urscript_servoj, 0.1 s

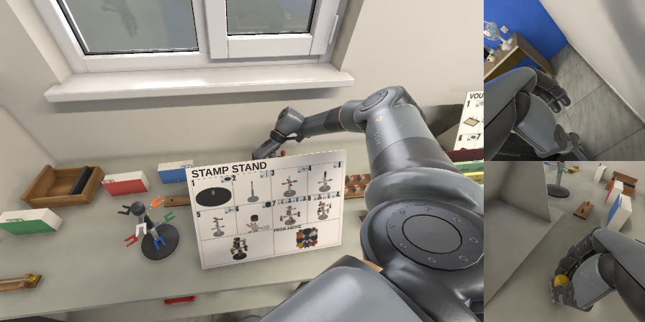R joints 69 69 -117 59 -13 72 80, 505 -358 47, -36 10 -93, 28 96 0, 13, tips 16 29 124, 24 58 125, 6 58 125, -13 40 60. L joints 108 102 -116 100 -81 114 -14, 378 445 262, 0 0 -100, 91 -42 0, 42, tips 16 -18 123, 26 -76 124, 6 -76 124, -13 -40 67. Torso joints 620. Base. Camera 120 -40 626, 61 -35 -72, -49 -87 0
servoj([1.2060, 1.2082, -2.0388, 1.0214, -0.2188, 1.2490, 1.3978]) # right
rq_move(221) # right
set_thumb([0.016, 0.029, 0.124]) # right
set_index([0.024, 0.058, 0.125]) # right
set_middle([0.006, 0.058, 0.125]) # right
set_ring([-0.013, 0.040, 0.060]) # right
servoj([1.8927, 1.7724, -2.0270, 1.7392, -1.4176, 1.9904, -0.2413]) # left
rq_move(144) # left
set_thumb([0.016, -0.018, 0.123]) # left
set_index([0.026, -0.076, 0.124]) # left
set_middle([0.006, -0.076, 0.124]) # left
set_ring([-0.013, -0.040, 0.067]) # left
set_torso([0.620])
set_base([0.000, 0.000, 0.0000])

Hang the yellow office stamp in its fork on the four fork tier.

servoj([1.2184, 1.2258, -2.0373, 1.0449, -0.2296, 1.2391, 1.4039]) # right
rq_move(255) # right
set_thumb([0.017, 0.038, 0.122]) # right
set_index([0.023, 0.051, 0.123]) # right
set_middle([0.006, 0.056, 0.124]) # right
set_ring([-0.013, 0.041, 0.057]) # right
servoj([1.8929, 1.7735, -2.0269, 1.7401, -1.4180, 1.9905, -0.2414]) # left
set_index([0.026, -0.077, 0.124]) # left
set_base([0.000, 0.000, 0.0001])
